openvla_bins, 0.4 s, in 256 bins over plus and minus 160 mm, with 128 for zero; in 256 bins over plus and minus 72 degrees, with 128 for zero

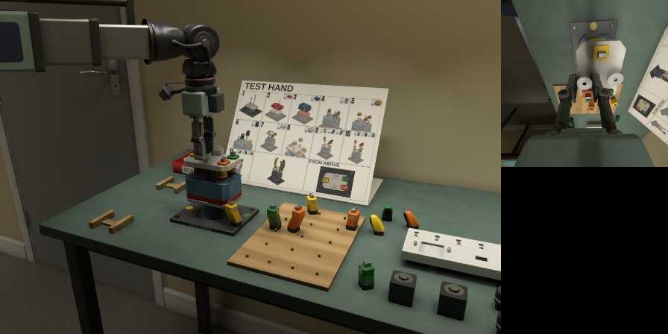R -100 -35 920, 2 94 34, 45 -32 84, 24. Base. Camera 456, -2 -94 -35

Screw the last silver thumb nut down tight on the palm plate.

128 131 129 128 128 128 4 128 128 128
